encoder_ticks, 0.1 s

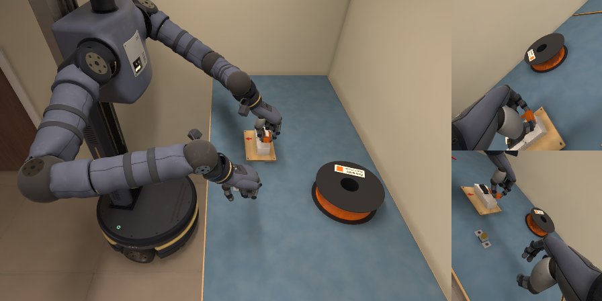R joints 36 78 -33 102 88 -59 -13, 514 -400 123, 0 0 -100, 87 50 0, 32, tips 15 23 124, 24 71 126, 7 70 126, -10 40 66, -21 39 59. L joints 62 -10 -62 73 16 -95 65, 583 -131 98, 0 0 -100, -100 -6 0, 8, tips 15 -31 124, 15 -62 125, 7 -45 63, -10 -43 56, -22 -42 51. Torso joints 630. Base. Camera 533 -863 729, -9 72 -69, 99 13 1
2456,2931,1668,3210,3054,1379,1901,32,15,23,124,24,71,126,7,70,126,-10,40,66,-21,39,59,2750,1934,1337,2877,2235,965,2789,8,15,-31,124,15,-62,125,7,-45,63,-10,-43,56,-22,-42,51,630,0,0,2048

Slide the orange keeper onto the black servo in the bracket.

2456,2930,1667,3210,3054,1380,1901,32,15,23,124,23,71,126,7,71,126,-10,40,66,-21,40,60,2766,1923,1287,2847,2254,966,2866,0,17,-50,117,18,-45,118,7,-45,63,-10,-43,56,-21,-41,52,631,0,0,2048
